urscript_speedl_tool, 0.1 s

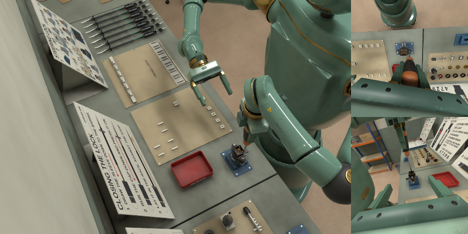R 99 927 720, 41 36 -84, -90 -1 -45, 95. L 185 889 539, 0 100 0, 18 0 -98, 29. Base. Camera 1919, -4 82 57, 100 5 0

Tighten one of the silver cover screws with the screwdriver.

speedl(in_tool([0.000, 0.000, 0.000, 0.00, 0.00, 0.00]), a=5) # right
rq_move(34) # right
speedl(in_tool([0.002, 0.009, 0.000, -0.01, 0.00, 2.16]), a=5) # left
rq_move(255) # left
set_base([0.000, 0.000, 0.00])
